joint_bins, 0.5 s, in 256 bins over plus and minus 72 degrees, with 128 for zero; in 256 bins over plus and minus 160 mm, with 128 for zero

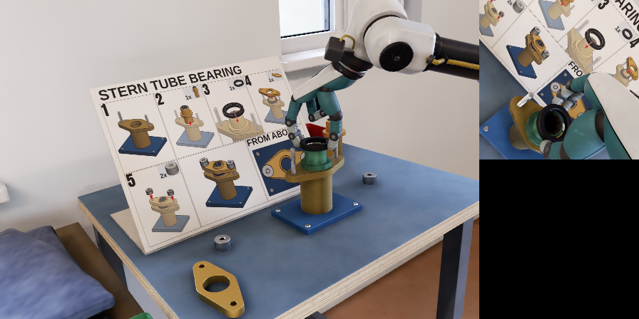R joints -13 33 124 7 -80 45, 375 -375 144, 0 0 -100, 88 -47 0, 49, tips 15 14 124, 24 78 125, 7 78 125, -10 42 56, -22 41 51. Torso joints 457. Base. Camera 340 350 383, 22 -91 -34, -98 -20 -9

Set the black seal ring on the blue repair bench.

129 130 130 130 125 129 93 128 128 128 128 128 128 128 128 128 128 128 128 128 128 128 128 128 128 128
